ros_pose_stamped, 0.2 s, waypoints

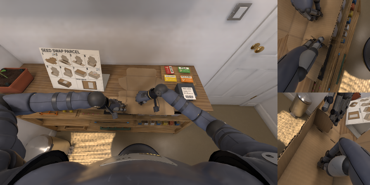R 450 -17 836, 12 0 -99, 12 99 1, 0, tips 11 46 123, 21 45 124, 4 52 125, -13 51 122, -28 53 110. L 349 163 880, -25 27 -93, -72 59 36, 28, tips 55 -104 74, 26 -143 97, 4 -151 105, -18 -145 97, -40 -123 85. Base. Head 0 56. Camera 119 0 1467, 56 0 -83, 0 -100 0
right_pose: {position: {x: 0.4503, y: -0.0172, z: 0.8365}, orientation: {x: 0.058, y: 0.997, z: 0.002, w: 0.059}}
right_gripper: {position: 0.0000}
right_thumb: {thumb_x: 0.0113, thumb_y: 0.0460, thumb_z: 0.1231}
right_index: {index_x: 0.0206, index_y: 0.0453, index_z: 0.1239}
right_middle: {middle_x: 0.0042, middle_y: 0.0516, middle_z: 0.1254}
right_ring: {ring_x: -0.0127, ring_y: 0.0508, ring_z: 0.1220}
right_little: {little_x: -0.0280, little_y: 0.0530, little_z: 0.1097}
left_pose: {position: {x: 0.3492, y: 0.1628, z: 0.8801}, orientation: {x: 0.417, y: -0.889, z: -0.180, w: 0.054}}
left_gripper: {position: 0.0276}
left_thumb: {thumb_x: 0.0554, thumb_y: -0.1042, thumb_z: 0.0741}
left_index: {index_x: 0.0265, index_y: -0.1426, index_z: 0.0975}
left_middle: {middle_x: 0.0040, middle_y: -0.1509, middle_z: 0.1054}
left_ring: {ring_x: -0.0179, ring_y: -0.1454, ring_z: 0.0974}
left_little: {little_x: -0.0397, little_y: -0.1232, little_z: 0.0849}
base: {forward: 0.0000, left: 0.0000, turn_left: 0.000}
head: {pan: 0.001, tilt: 0.976}

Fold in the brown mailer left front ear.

right_pose: {position: {x: 0.4482, y: -0.0194, z: 0.8244}, orientation: {x: 0.057, y: 0.997, z: -0.004, w: 0.051}}
right_thumb: {thumb_x: 0.0164, thumb_y: 0.0588, thumb_z: 0.1182}
right_index: {index_x: 0.0200, index_y: 0.0420, index_z: 0.1221}
right_middle: {middle_x: 0.0048, middle_y: 0.0459, middle_z: 0.1235}
right_ring: {ring_x: -0.0127, ring_y: 0.0507, ring_z: 0.1220}
right_little: {little_x: -0.0275, little_y: 0.0535, little_z: 0.1097}
left_pose: {position: {x: 0.3516, y: 0.1569, z: 0.8789}, orientation: {x: 0.386, y: -0.905, z: -0.174, w: 0.051}}
left_gripper: {position: 0.0279}
left_thumb: {thumb_x: 0.0554, thumb_y: -0.1043, thumb_z: 0.0741}
left_index: {index_x: 0.0269, index_y: -0.1435, index_z: 0.0963}
left_middle: {middle_x: 0.0040, middle_y: -0.1538, middle_z: 0.1012}
left_ring: {ring_x: -0.0179, ring_y: -0.1453, ring_z: 0.0975}
left_little: {little_x: -0.0398, little_y: -0.1231, little_z: 0.0845}
base: {forward: -0.0001, left: 0.0000, turn_left: 0.000}
